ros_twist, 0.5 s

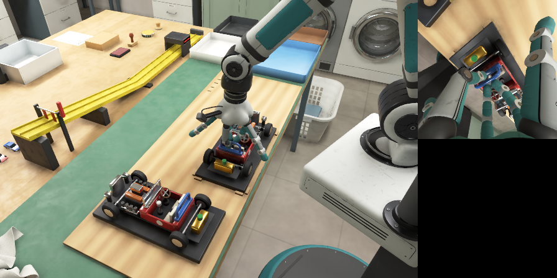R 406 202 119, 3 1 -100, 39 -92 0, 16, tips 0 -16 146, 109 -36 133, 9 13 147, -10 13 146, -112 -36 129. Base. Camera -86 715 730, 57 -50 -65, -66 -75 0

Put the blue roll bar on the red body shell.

twist: {linear: {x: 0.010, y: 0.006, z: 0.128}, angular: {x: 0.00, y: 0.00, z: 0.00}}
gripper: {position: 0.015}
thumb: {thumb_x: 0.000, thumb_y: 0.000, thumb_z: 0.000}
index: {index_x: 0.002, index_y: 0.000, index_z: -0.002}
middle: {middle_x: 0.000, middle_y: 0.000, middle_z: 0.000}
ring: {ring_x: 0.000, ring_y: 0.000, ring_z: 0.000}
little: {little_x: 0.000, little_y: 0.000, little_z: 0.000}
cmd_vel: {linear: {x: 0.000, y: 0.000}, angular: {z: 0.000}}
